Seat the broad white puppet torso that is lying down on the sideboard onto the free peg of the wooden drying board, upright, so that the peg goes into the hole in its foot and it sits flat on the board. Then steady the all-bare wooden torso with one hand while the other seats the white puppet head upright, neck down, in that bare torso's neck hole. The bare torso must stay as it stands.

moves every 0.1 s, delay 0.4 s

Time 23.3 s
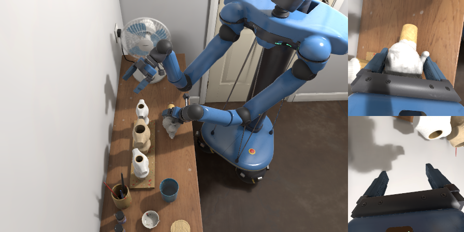C552 R452723470431554452558500418094e517765518 L499780470453574549585553501086e592775467

L489453482492508511500
L485449478489509513500
L481450476487510515500
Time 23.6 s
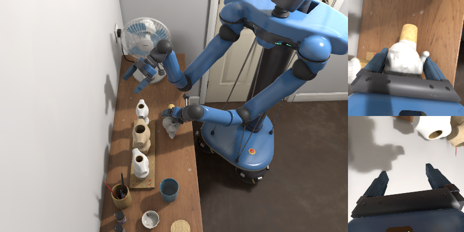C552 R452723470431554452558500418094e517765518 L499779470453574549585553501086e591774466

L479452475485512517500
L479454474483512517500
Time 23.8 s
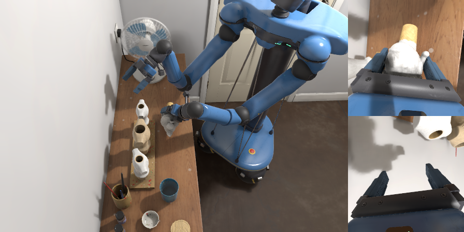C552 R451724470431554452558500418094e516765518 L497772467452573548582556496086e588770464

L479456474481512517500
L480458475480513517500
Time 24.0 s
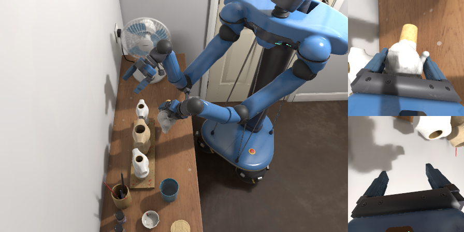C552 R452724470431554452558500418094e516765518 L493759462448572546575565484086e584762461

L481462475479512517500
L482465475479511516500
